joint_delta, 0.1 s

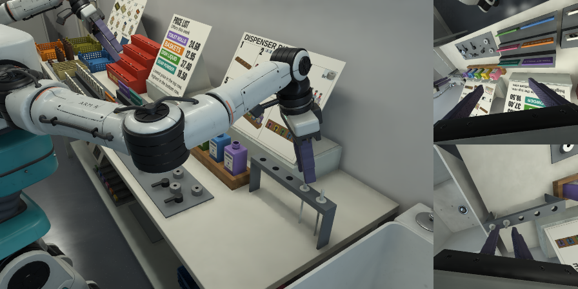R joints 99 84 -90 80 -100 87 -140, 445 -634 990, 19 -18 -97, 70 72 0, 34. L joints 91 55 -74 91 -67 74 -164, 540 174 1090, 21 -60 -77, 41 77 -48, 128. Torso joints 366. Base. Camera -177 -895 1445, 66 55 -51, 64 -77 0

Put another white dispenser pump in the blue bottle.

R493500497500500491507496 B500500500
